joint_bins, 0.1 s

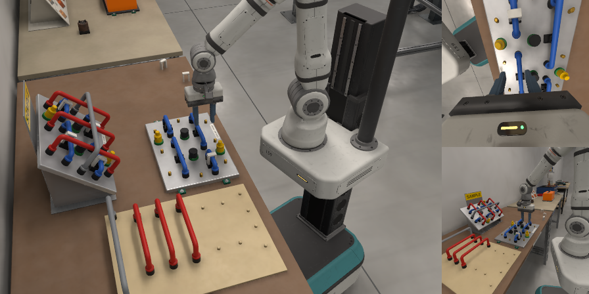R joints 32 1 135 0 44 -100, 343 -173 106, 1 0 -100, 93 -36 1, 41. Torso joints 453. Base. Camera 1025 784 978, -47 -60 -64, -79 62 0

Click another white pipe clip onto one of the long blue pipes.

142 132 125 129 128 114 95 128 128 128 128
